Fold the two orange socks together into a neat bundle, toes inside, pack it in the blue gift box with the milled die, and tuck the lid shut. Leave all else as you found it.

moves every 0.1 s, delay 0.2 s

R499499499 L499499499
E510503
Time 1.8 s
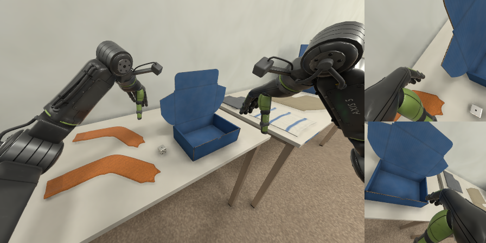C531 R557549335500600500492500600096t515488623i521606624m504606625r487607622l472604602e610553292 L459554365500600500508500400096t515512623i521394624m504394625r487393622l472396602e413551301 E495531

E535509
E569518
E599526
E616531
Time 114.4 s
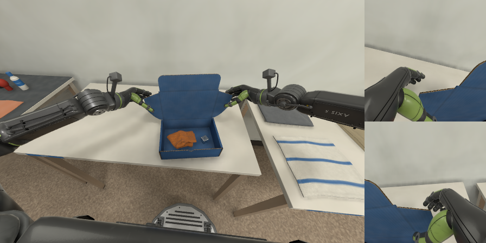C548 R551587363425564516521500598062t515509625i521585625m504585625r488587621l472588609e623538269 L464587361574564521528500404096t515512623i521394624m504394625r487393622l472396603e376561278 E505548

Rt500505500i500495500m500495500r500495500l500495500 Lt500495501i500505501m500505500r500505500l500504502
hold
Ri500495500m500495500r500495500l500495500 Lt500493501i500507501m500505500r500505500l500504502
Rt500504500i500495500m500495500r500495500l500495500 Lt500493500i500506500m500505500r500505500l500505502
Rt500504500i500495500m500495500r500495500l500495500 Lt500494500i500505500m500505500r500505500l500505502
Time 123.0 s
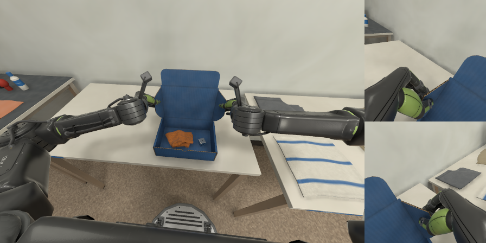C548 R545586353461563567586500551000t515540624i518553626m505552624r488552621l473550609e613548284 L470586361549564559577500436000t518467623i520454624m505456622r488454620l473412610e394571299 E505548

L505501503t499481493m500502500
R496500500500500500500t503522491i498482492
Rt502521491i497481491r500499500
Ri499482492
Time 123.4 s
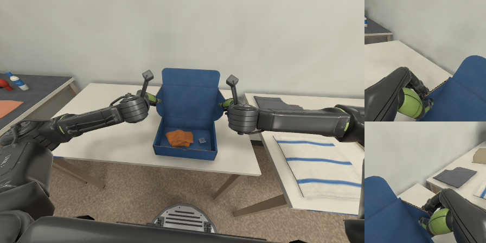C548 R544586354463564568588501547000t517541624i523554626m505552624r488551621l473550609e610549287 L471586363549564559577500436000t518467623i520453624m505456623r488454620l473412610e395571300 E505548

Ri503485494m500495498
R498500499 L503502499499500500500
R496500496499500500500i500483493r500499500 L504502496e501498502
R494501492499501500500 L504502494
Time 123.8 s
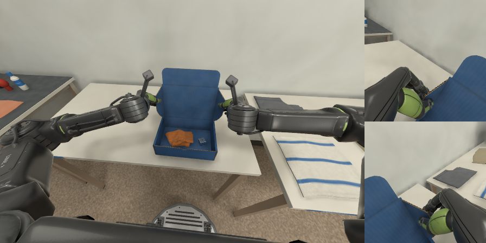C548 R544586354464563568588500547000t516541624i519554626m505552624r488550621l473550609e610549287 L471586363549564559577500436000t518467623i520454624m505456623r488454620l473412610e396571300 E505548

R493501491499502500500 L504501492500501501500t498481493i498517492
R493500491500501499500t500521491i497480491 L505501491
R492499491500501499500 L505502491500501500500i498515493
R492499492500501500500 L505501492
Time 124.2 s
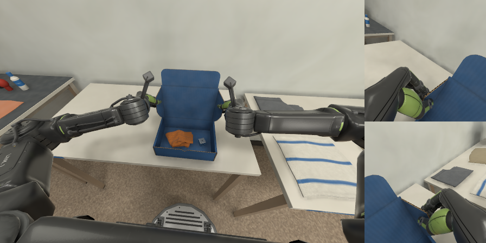C548 R543586351466564569590501544000t519540624i524554626m505552624r488550621l473550609e608549289 L471586360548564560578500438000t517467623i521454624m505456623r488454620l473412610e396571300 E505548

R494500494i501482493r500499500
R496500497499499500500
L504500498
hold
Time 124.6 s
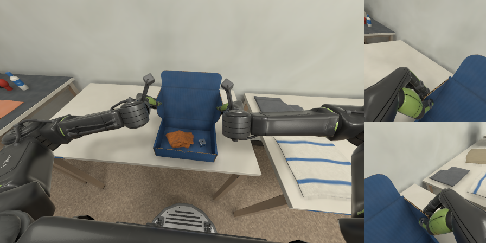C548 R541586349468563571591500541000t516540624i517554626m505552624r488549621l473550609e606549291 L472586358548564560579500438000t517468623i522454624m505456623r488454620l473412610e396572300 E505548

L504500498
Lt499502499i500499500m500501500l501500500
Lt497521501m500501500
Lt496522503i500501500m500500499
Lt496522502
Rt501522491i503482492r500499500 Lt497514501m500499500l499500500
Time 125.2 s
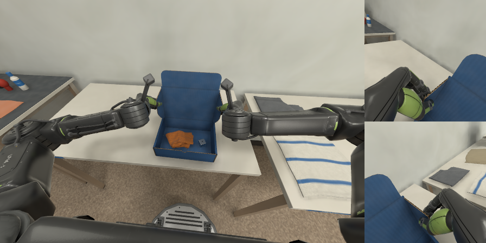C548 R541586349468564570591500541000t516540624i517554626m505552624r488549621l473550609e606549291 L472586358548564560578500438000t517470623i522453625m505456624r488454620l473413610e396572300 E505548

Lt498514499m500500501l499500500
Lt498513498i500502499
Lt499510498i500501500l501499500
hold
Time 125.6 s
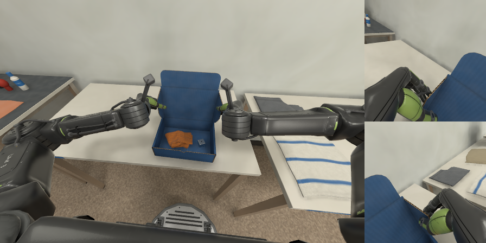C548 R541586349468564570591500541000t515540624i517554626m505552624r488548621l473550609e606549291 L472587358548564560578500437029t512498626i522451625m505456624r488454620l472414610e396572300 E505548

Lt500502500
Li500501500l500499500
hold
Rt500521490i502481491m499496498r500499499
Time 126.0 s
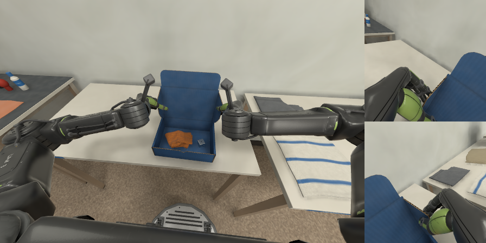C548 R541586349468564570591500541000t515540624i518554626m505552624r488548621l473550609e606549291 L472587358548564560578500437039t511508624i523450625m505456624r488454620l473413610e396572300 E505548

hold
Rt499501498i501495498m501500500r500500501
Rt499487501i499500500m501500500r500500501
Rt498479502
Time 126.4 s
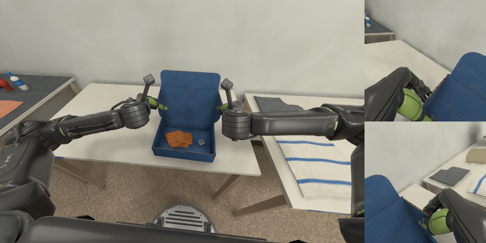C548 R541586349468564570591500541000t515540624i518554626m504551624r488548620l473550609e606549291 L472587358548564560578500437039t511507624i523451625m505456624r488454620l472413610e396572300 E505548

Rt496474502
Rt496474501i500499500
Rt496481500 Li499500500
Rt497486499 Li499500500
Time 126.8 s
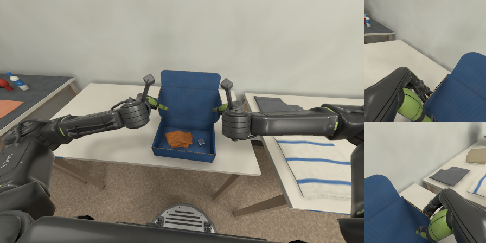C548 R541586349468564570591500542023t512516626i517555626m505552624r488548621l473550609e606549291 L472587358548564560578500437039t511507624i523451625m505456624r488454620l472413610e396572300 E505548

Rt498487498 Li501500500
Rt498488497 Li501501500
Li500501500
hold
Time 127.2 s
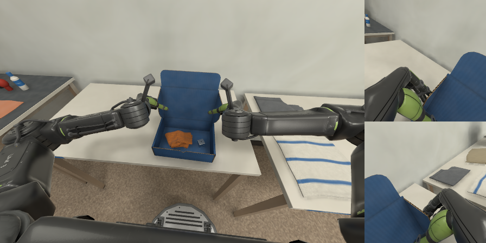C548 R541586349467564570591500542043t509496625i517555626m505552624r488548621l473550609e606549291 L472587358548564560578500437039t511507624i523450626m505456624r488454620l472413610e396572300 E505548

hold
R497500498i500499500 L502500498i501500500
R495500497 L503500496500501500500i501500500
R493500496e493493505 L505500495500502500500i499500500
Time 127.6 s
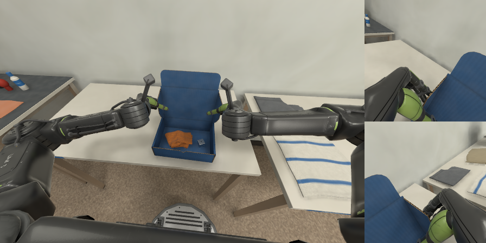C548 R541586349467564570591500542049t508490623i517555626m505552624r488548621l473550609e606549291 L472587358548564560578500437039t511507624i523450626m505456624r488454620l472413610e396572300 E505548

R491499495e492490506 L507500495500503500500i499500500
R490499496m500499500e493491506 L508500495500503500500i500501500
R490499497499498500500i500499500e493492505 L508500495500503500500
R490500499499497500500e495494504 L509499497500504500500i500502500
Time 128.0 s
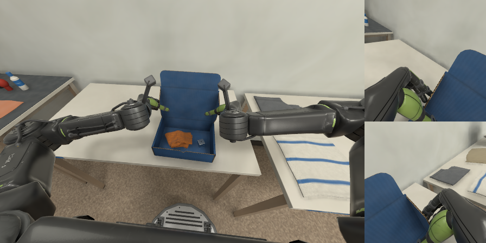C548 R538586347467564570591500542050t508490623i517557627m505553625r488548621l473550609e604547292 L474587356550564559576500435040t511507624i523448626m505456624r488454620l472413610e397572300 E505548

R490500500500496499500m500498499 L509499498i499502500
R491500500500496499500i500498500 L509500499499503501500
R491500501m500499499 L510499499500503501500i500502500
R491500502499497500500i500498500 L510499500500503500500i500502500
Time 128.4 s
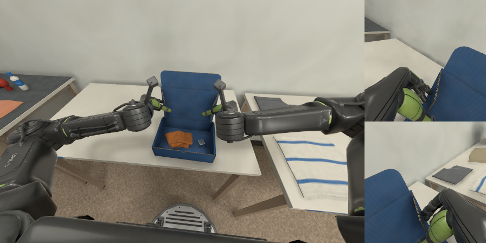C548 R535586347465563569590500544051t508490623i517559628m505552625r488548621l473550609e602545294 L477587356552564557574500433041t511507624i524446627m505456624r488454620l472413610e398572301 E505548

R492501502499497500500i500499500 L508500500i500502500
R494500501 L506500500500502500500i500501500
R496500501500498499500i500499500 L505500500500502500500
Ri500499500
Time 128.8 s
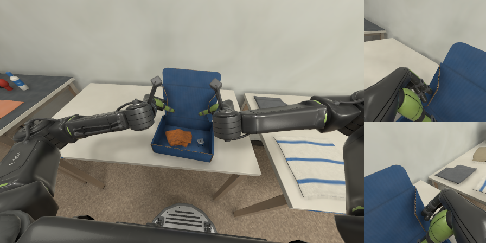C548 R532586348463564568588501548051t508490623i516560628m505552624r488548621l473550609e600545295 L480587356553564555572500431042t511507624i524444627m505456624r488454620l472413610e400573303 E505548

Li500501500
R499499499 Li500501500
hold
R500499499i500499500 L500499499
R502499498i500499500 L496498499500502500500i500501500
R505499496500499500500i500499500 L492498499500503500500
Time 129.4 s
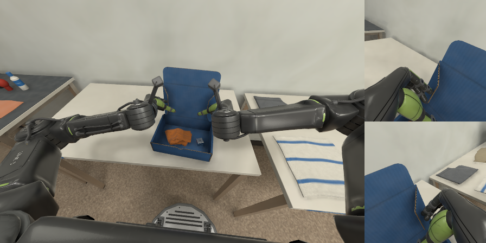C548 R530586348463564567587500549052t508490623i516560628m505552624r488548621l473550609e599545296 L481587356554564554571500430042t511507624i524444627m505456624r488454620l472413610e400573303 E505548

R509499495500498500500i499500500 L489498500500505500500
R512499495500498500500i499500500 L487499502500506500500e480492485
R513499495500497500500i500501500 L487499505500506500500i500499500e480490485
R512499496500497500500i501500500 L487499507500507500500i500499500
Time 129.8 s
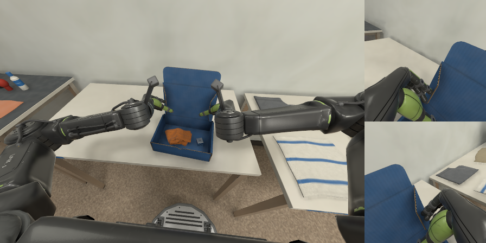C548 R533586347462564566586500550051t508490623i516560628m505552624r488548621l473550609e602544294 L479587356556564552568500427042t511507624i524445627m505456624r488454620l472413610e396572299 E505548

R512500499500496500500i500501500 L488500507500507500500
R511500501500496500500i500501500 L488500507501506500500i501498501
R509500501500496500500 L491499505501505500500i501498501
R506500501i500502500 L493499503500503500500
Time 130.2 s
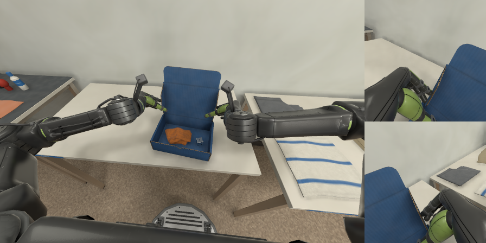C548 R538586346458564564584500554050t508490623i516558627m505551624r488548621l473550609e609544288 L473587359561564546560499420040t511507624i523448626m505456624r488454620l472413610e387568293 E505548

Ri500502500 L497499501
L499499500
Ri499502500 Li500499500
Li500499500
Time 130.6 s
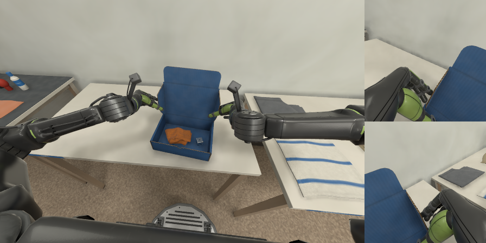C548 R540586347456564563582500557049t508490623i517555627m505551624r488548621l473550609e612545285 L470587361564564543556500417041t511507624i524447627m505456624r488454620l472413610e384567289 E505548

Ri500502500
R501499499500501500500i500502501 L501499501500499500500i500498501
R501499500500502500500i500502501 L501499503500498500500i501498501
R502500501500504501500i500501500 L501498505500496500500i500499501
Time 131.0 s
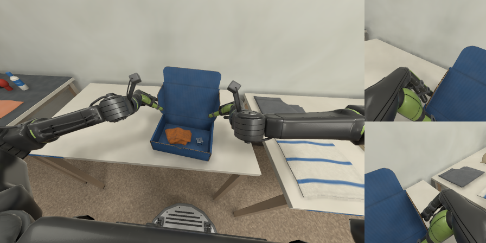C548 R540586347456564563582500557048t508490623i517554626m505551624r488548621l473550609e612545285 L470587361563564543557500417040t511507624i523449626m505456624r488454620l472413610e384567289 E505548

R503500501500505500500t500499500 L501498507500494500500
R504500501500505500500 L502499508500493500500
R504500501500505500500 L501499508501494500500
R503500500500504500500 L500499506501495500500
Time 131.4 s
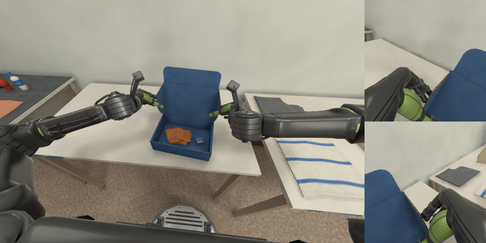C548 R541586348460564565585500552048t508489623i517552626m505551624r488548621l473550609e611545286 L470587364560564547562499422040t511507624i523448626m505456624r488454620l472413610e387568292 E505548

R502500499500503500500i499504501 L500499503500497500500
L500499501
hold
hold
